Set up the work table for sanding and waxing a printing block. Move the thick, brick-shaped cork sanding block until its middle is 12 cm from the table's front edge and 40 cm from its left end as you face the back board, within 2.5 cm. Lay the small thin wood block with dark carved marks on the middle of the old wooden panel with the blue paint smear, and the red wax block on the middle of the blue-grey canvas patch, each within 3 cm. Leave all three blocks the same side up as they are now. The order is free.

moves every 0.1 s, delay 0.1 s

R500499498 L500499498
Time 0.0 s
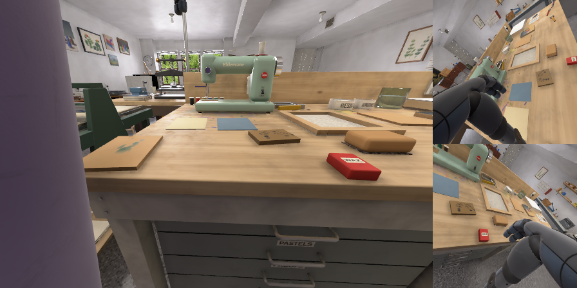C523 R542489273500600500574500567083t517489604i526592607m507592607e587457216 L473466342501600499427500432082t517511604i526408607m507408607e393462318

hold
Le497493495
Le495488492
Le494486490
Le494484489
Le494483488
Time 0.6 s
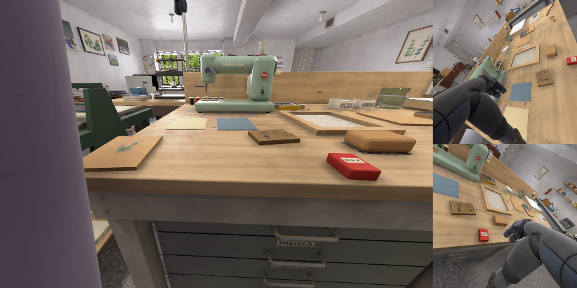C523 R542489273500600500574500567083t517489604i526592607m507592607e587457216 L473466342501600499427500432082t517511604i526408607m507408607e390457314

Le495481486
L499504500e495489489
L498518503e496509499
L499533505500498500500e496526508
L503545505500495500500
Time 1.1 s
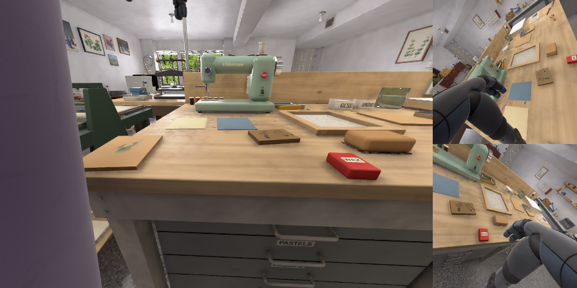C523 R542489273500600500574500567083t517489604i526592607m507592607e587457216 L472471343501600499427500432082t517511604i526408607m507408607e387457312

L509550505501491500500
L515551504501486500500
L520545503501484500500e520529527
L521532502500487500500e529553535
L519520501500490500500e535565533
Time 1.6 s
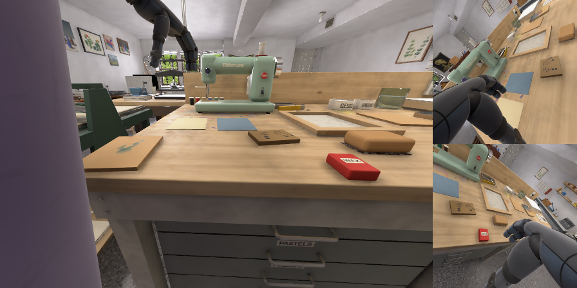C523 R542490273500600500574500567083t517489604i526592607m507592607e587457216 L480497346501600500443501418082t517511604i526408607m507408607e394471321

L518517500500491500500e538560526
L522516499501490500500e539545520
L533519498501487500500e552537521
L546520498501484500500e566533522
L554519495500482500500e573523519
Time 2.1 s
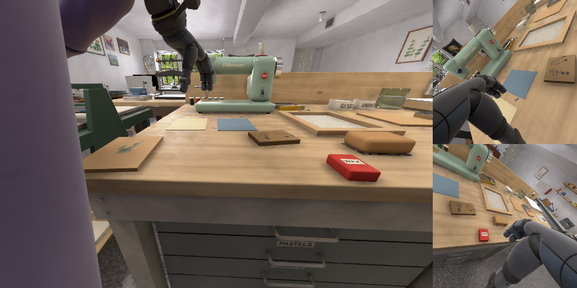C523 R542490273500600500574500567083t517489604i526592607m507592607e587457216 L494508347502600500462501408082t517511604i526408607m507408607e419495333

R500498499 L557515493501481500500e572508513
L554512493501482500500e566496507
L551512495501482500500e561489503
L550513497501482500500e558486499
L549513497501484500500e555487495
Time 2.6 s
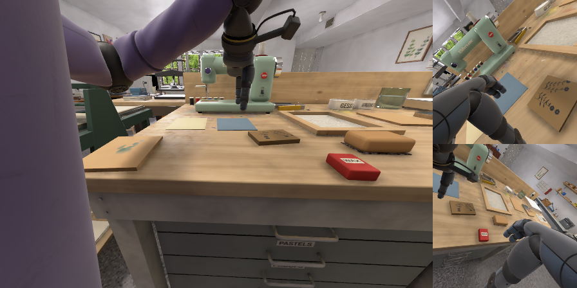C523 R541489273500600500574500567083t517489604i526592607m507592607e587457216 L523516345501600501496501400082t517511604i526408607m507408607e454493336

L541511496501486499500e547491492
L530508496501489499500e535495491
L516504497500494499500e520495494
L506501498500498500500e508496498
Le503497500
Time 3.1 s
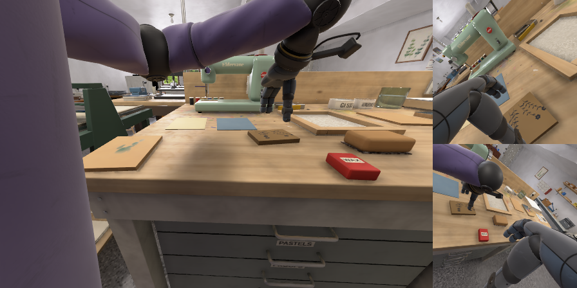C523 R541489273500600500574500567083t517489604i526592607m507592607e586457216 L539521344501600502516502401082t517511604i526408607m507408607e469489333

hold
L499499499
hold
hold
hold
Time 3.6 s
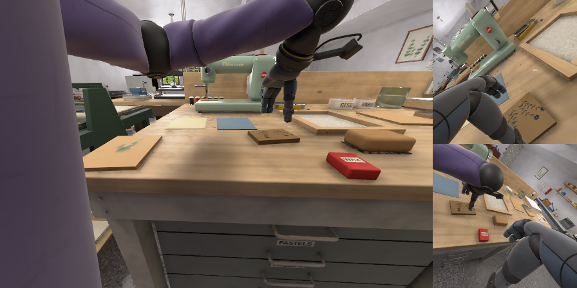C523 R541489273500600500574500567083t517489604i526592607m507592607e586456216 L539521344501600502515502401082t517511604i526408607m507408607e469488333

L500498498
L499497498
L499497498
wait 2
L499510498e499501500
L498522497e497502500
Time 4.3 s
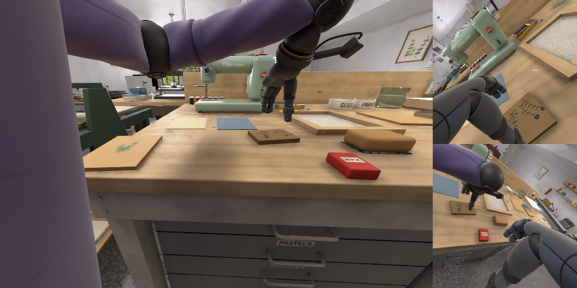C523 R541489273500600500574500567083t517489604i526592607m507592607e586456216 L539522343501600502515502401082t517511604i526408607m507408607e469488333

L498526498e497501501
L498524499e498500501
L499518500e499502500
L499512499500500499500
L499506498
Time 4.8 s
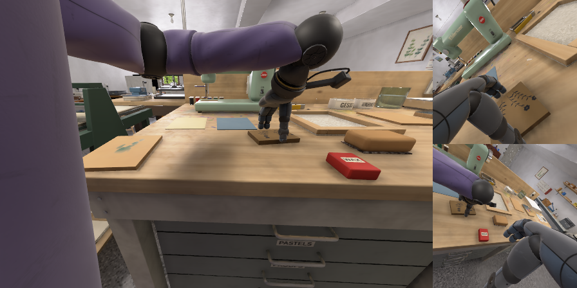C523 R541489273500600500574500567083t517489604i526592607m507592607e586456216 L539534343501600502515502401082t517511604i526408607m507408607e468489334

hold
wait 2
L500500499
L500501500
L500501500
hold
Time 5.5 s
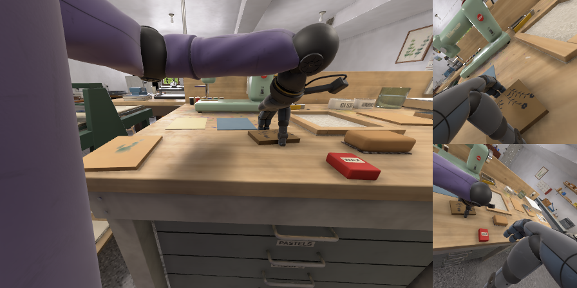C523 R541489273500600500574500567083t517489604i526592607m507592607e586457216 L539536344501600502515502401082t517511604i526408607m507408607e468490334

hold
Lt500495501i500505500m500505500
hold
Li500505500m500505500
L500498499t500492501i500505500m500505500
Lt500492501i500505500m500505500
L500497498t500497501i500501500m500501500
L500496498t500489502i500506501m500503501
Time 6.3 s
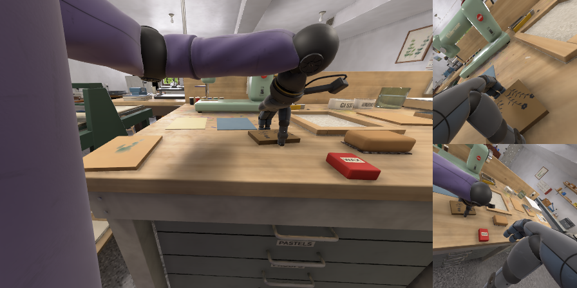C523 R541489273500600500574500567083t517489604i526592607m507592607e586457216 L539536343501600502515502401077t517506605i526414606m507414606e468490334

L499494499t500480502i500513501m500507501
L499492499t501473502i500518501m500510501
L499487499
L498483499t501475501i500519500m500510501
L494479498e498485503
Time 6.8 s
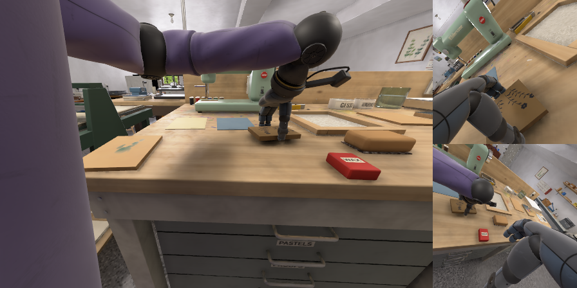C523 R541489273500600500574500567083t517489604i526592607m507592607e586456216 L539531343501600502515502401074t517504606i526414607m507413607e467488334

L491479497m500511501e495480504
L493485498e497486502
hold
hold
hold
L488498496500508500500
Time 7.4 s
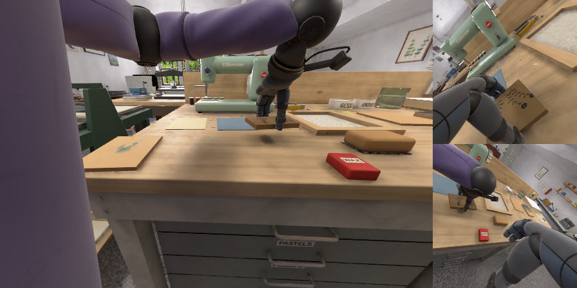C523 R541489273500600500574500567083t517489604i526592607m507592607e586457216 L536526343501600502515502401074t517504606i526414607m507413607e465483335

L476498493500516500500
L470497492500519500500
L471498492500519500500
L473498493500519500500
L474498493500519500500
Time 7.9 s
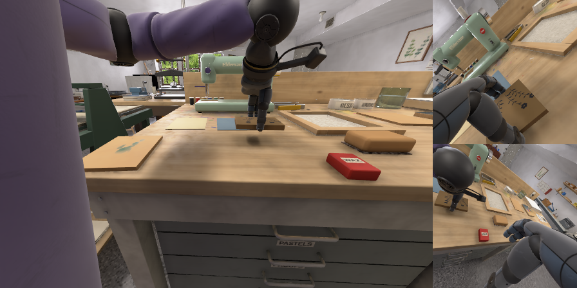C523 R541489273500600500574500567083t517489604i526592607m507592607e587457216 L524525340502600502486502401074t517504606i526414607m507413607e445482338

L472497493500519500500
L471497492500519500500
L471498492500518500500
L471498493500518501500
L471498493500519501500
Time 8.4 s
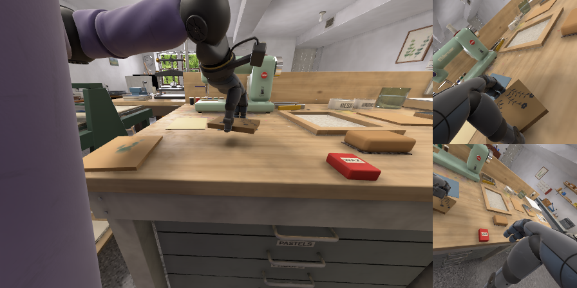C523 R541489273500600500574500567083t517489604i526592607m507592607e587457216 L509525337503600501453502412074t517504606i526414607m507413607e421481335

L472497492500519500500
L473497492500519500500
L474497493500519500500
L473497493500519500500
L471498492500519500500
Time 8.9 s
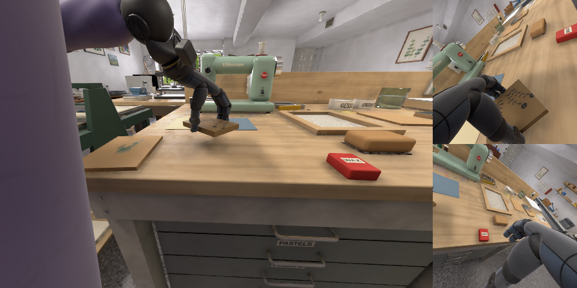C523 R541489273500600500574500567083t517489604i526592607m507592607e587457216 L494524334503600501425502434074t517504606i526414607m507413607e398478324

L471498493500519500500
L472498493500519500500e470497472
L472497493500519500500e475498473
L472497493500519500500
L472497494500519500500
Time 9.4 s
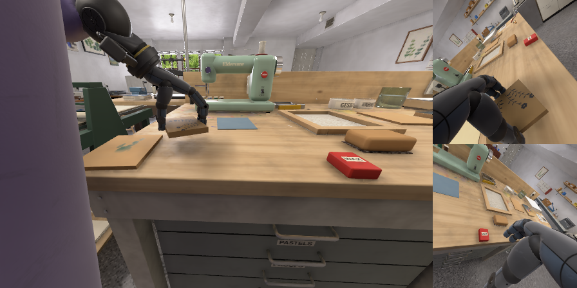C523 R542489273500600500574500567083t517489604i526592607m507592607e587456215 L479524330503600500407503464074t517504606i526414607m507413607e381475308

L472499494500519501500
L473498494500520501500t500476501
L473498493500520500500
L472498493500519500500
L471499493501519500500e492506484
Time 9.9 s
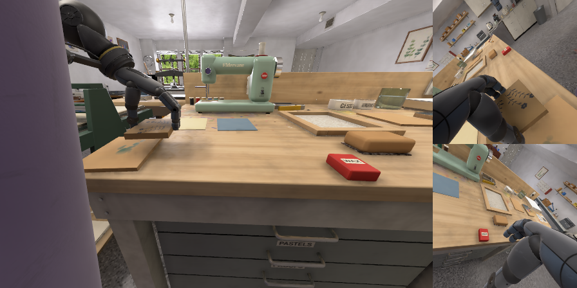C523 R542490273500600500574500567083t517489604i526592607m507592607e587457216 L465524328503600499400503499074t517504606i526414607m507414607e374475296

L473502493501520500500
L476506493500520500500
L479513495500517501500
L484519496500513501500
L490519497500508501500
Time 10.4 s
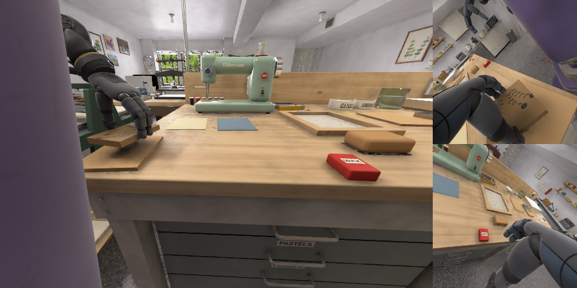C523 R542490273500600500574500567083t517489604i526592607m507592607e587457216 L452529325502600498405503532074t517504606i526414607m507414607e372477292

L496514497
L499507498
hold
hold
hold
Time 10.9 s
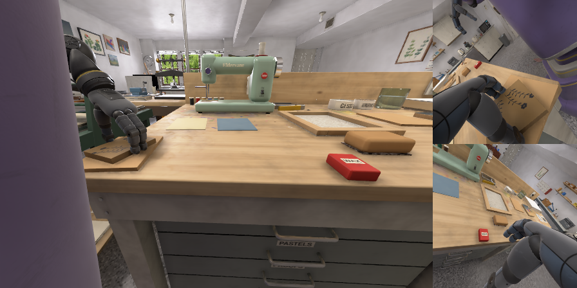C523 R542490273500600500574500567083t517489604i526592607m507592607e587457216 L450534325501600498407502536074t517504606i526414607m507414607e372477292

R512499489500502500500e508491486 Lt500488502i500510501m500506501
R525499479500505500500e516481470 L501498499t499500500i500501500m500501500
R535497472501507500500e518475458 L501497498t500502500i500498500m500498500
R538497470500507500500e517473451 L501494498t500503500i500495500m500495500e500500500
R538498467500507500500e515480450 L501482498t500505499i500495500m500495500
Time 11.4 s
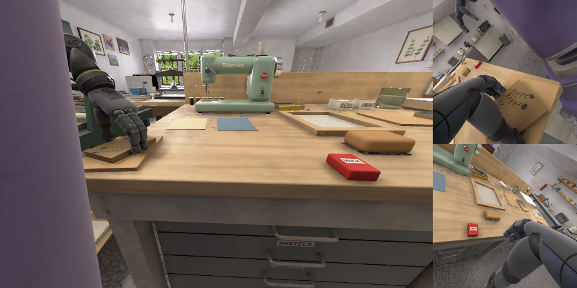C523 R555489263500600500580500560083t517489604i526592607m507592607e594447199 L451533324501600498407502536080t516507605i526411607m507411607e372476292

R536499468500507500500 L504469498
R530498474500506500500 L518462496501498500500
R523502481499505500500 L534467492500496500500
R514501490500503500500 L546481491500496500500e519502535
L551494490500496500500t501500500
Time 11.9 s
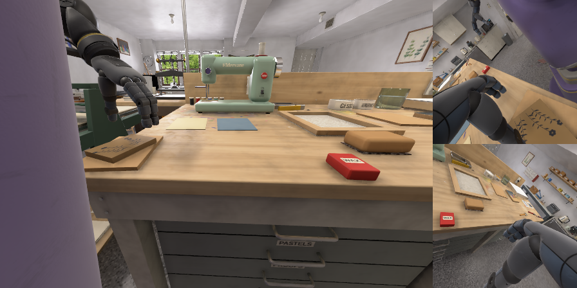C523 R569490251500600500585500552083t517489604i526592607m507592607e600447182 L463518322501600499405501532082t516511604i526408607m507408607e376476301

L553500490500496500500
L554501490500496500500
L555502489500496499500
L556501487500496499500
L556501486500495500500
